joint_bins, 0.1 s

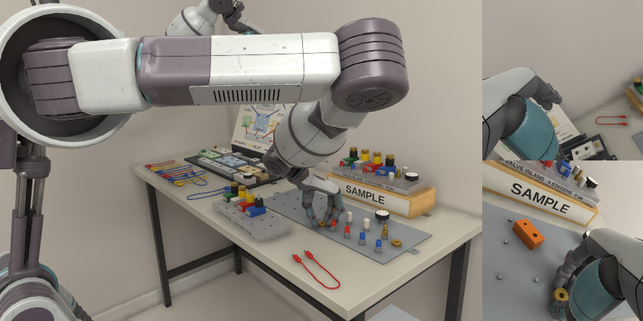R joints 106 45 -126 114 -144 73 -60, 648 -229 876, 3 -2 -100, 86 -50 3, 18, tips 21 36 153, 34 74 154, 9 75 154. L joints 91 35 -45 102 52 -105 45, 752 159 1325, 0 0 -100, -100 0 0, 119, tips 22 14 152, 30 -130 154, 6 -130 154. Torso joints 535. Camera -126 -869 1372, 58 76 -29, 78 -62 -7

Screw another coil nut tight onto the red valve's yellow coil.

128 128 128 128 128 128 128 5 128 128 128 128 128 128 128 128 128 128 128 128 128 128 128 128 255 128 128 128 128 128 128 128 128 128 128
